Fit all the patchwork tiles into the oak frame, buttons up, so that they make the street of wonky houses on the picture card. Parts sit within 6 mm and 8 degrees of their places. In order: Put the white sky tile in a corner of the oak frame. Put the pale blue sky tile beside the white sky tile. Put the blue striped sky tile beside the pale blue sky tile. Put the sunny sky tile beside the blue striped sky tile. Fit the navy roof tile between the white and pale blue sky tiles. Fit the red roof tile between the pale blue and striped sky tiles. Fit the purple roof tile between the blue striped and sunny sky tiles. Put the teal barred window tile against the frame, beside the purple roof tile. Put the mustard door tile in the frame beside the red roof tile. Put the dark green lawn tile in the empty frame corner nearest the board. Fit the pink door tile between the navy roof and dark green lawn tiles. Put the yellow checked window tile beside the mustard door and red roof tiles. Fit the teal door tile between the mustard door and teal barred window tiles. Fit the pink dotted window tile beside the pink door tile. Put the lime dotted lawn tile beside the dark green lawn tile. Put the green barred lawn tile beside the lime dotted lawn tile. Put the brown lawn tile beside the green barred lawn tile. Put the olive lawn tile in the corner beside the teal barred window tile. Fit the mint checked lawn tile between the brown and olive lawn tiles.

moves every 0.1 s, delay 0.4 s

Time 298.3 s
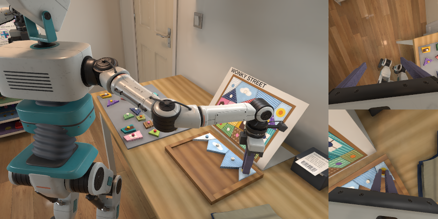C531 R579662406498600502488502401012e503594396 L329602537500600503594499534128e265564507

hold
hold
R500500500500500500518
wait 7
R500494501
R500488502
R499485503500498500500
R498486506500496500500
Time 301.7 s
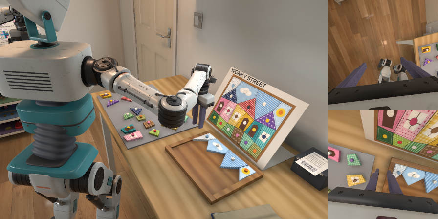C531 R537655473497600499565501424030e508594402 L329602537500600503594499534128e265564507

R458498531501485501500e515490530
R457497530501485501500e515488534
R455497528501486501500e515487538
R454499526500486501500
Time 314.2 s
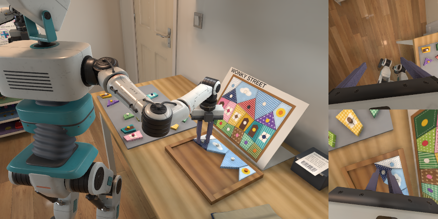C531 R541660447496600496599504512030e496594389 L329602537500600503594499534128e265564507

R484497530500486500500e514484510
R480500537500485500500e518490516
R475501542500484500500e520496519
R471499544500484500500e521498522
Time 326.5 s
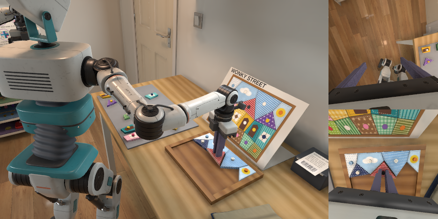C531 R555660427497600501537502407013e490593385 L329602537500600503594499534128e265564507

R501502500
R501501501
R501501500
R501501500
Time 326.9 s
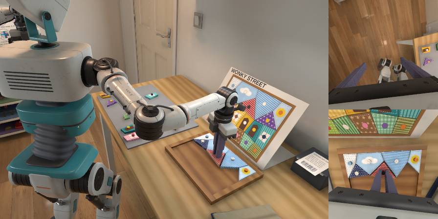C531 R555661427497600501536502407013e490594385 L329602537500600503594499534128e265564507

R501501500
hold
R500501500
hold
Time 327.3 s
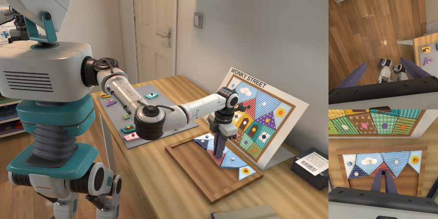C531 R556662427497600501536502407013e491594386 L329602537500600503594499534128e265564507

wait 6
R500501500500500500517
hold
hold
hold
hold
hold
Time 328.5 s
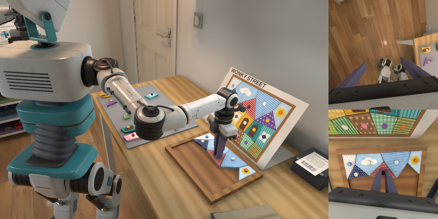C531 R556662427497600501536502407013e491594386 L329602537500600503594499534128e265564507

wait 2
R501493501e501501501
R501486502
R500484503500498500500
R498486506500496500500
R495490515500492500500
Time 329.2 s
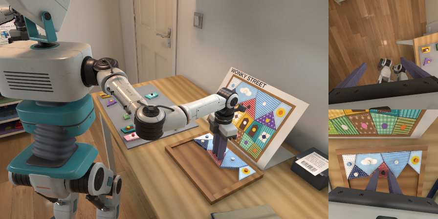C531 R556662427497600501536502407030e491594386 L329602537500600503594499534128e265564507

R492494523500489500500
R489497533500487500500e509501507
R485499541500486501500e512503510
R480500546500486501500e514501512
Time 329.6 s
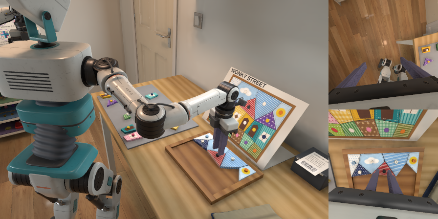C531 R555655430497600501541502409030e492592386 L329602537500600503594499534128e265564507

R476499547500486500500e515500513
R472499547500486500500e515499513
R471500546500485500500e517499515
R472501544501485501500e518498518
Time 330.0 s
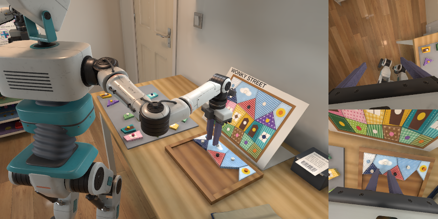C531 R549654445497600500558502419030e497592390 L329602537500600503594499534128e264563507

R473501543501486501500e519498521
R472500544501486501500e521496524
R468498543501485500500e521496528
R465497542500485500500e521495531
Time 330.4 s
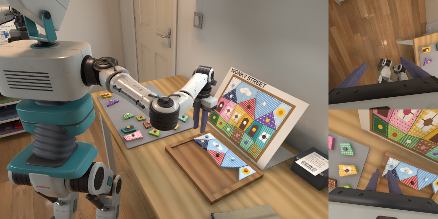C531 R538654463498600499573501432030e502592395 L329602537500600503594499534128e265564507

R463497541500486501500e521492533
R461499539501486501500e519492536
R460500537501485500500e518491539
R460501536501485500500
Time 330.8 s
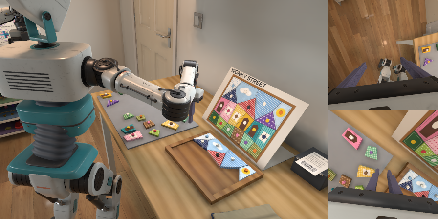C531 R524654482497600498586501449030e511590406 L329602537500600503594499534128e265564507

R459501536500486501500
R460499535500486501500
R459498533501485501500
R457498531501485501500
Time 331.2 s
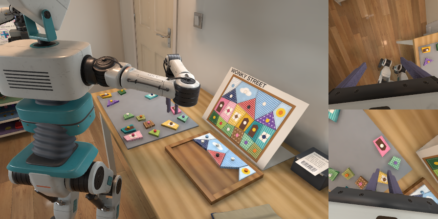C531 R507653499498600498595501470030e520586423 L329602537500600503594499534128e264563507

R454499529500486501500
R453499528500486501500e492487557
R452499527501486501500e488486554
R451500524501486500500
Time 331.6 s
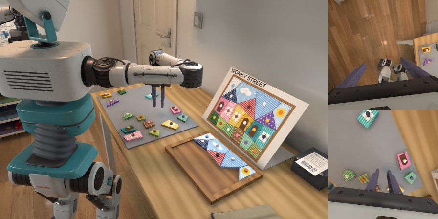C531 R488653513498600497600501492030e525580446 L329602537500600503594499534128e265564507

R450501522501485500500
R450500520501485501500
R450500517500485501500
R450500515500486501500
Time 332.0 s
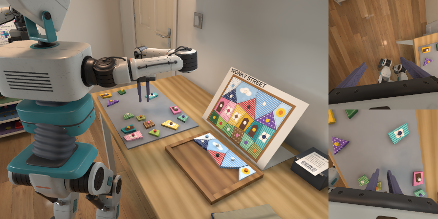C531 R464653526499600497599502516030e519574477 L329602537500600503594499534128e265564507

R451501515500486501500e467496539
R456502512501485501500
R463504508501485501500
R473504505501487500500
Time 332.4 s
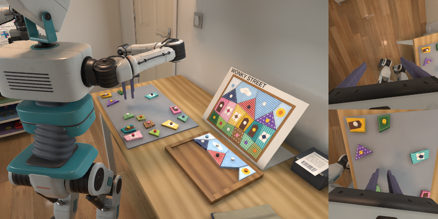C531 R445653533500600496593502536030e510573494 L329602537500600503594499534128e265564507

R482504505500490500500
R489507503500493501500
R495511502501495501500
R499514501
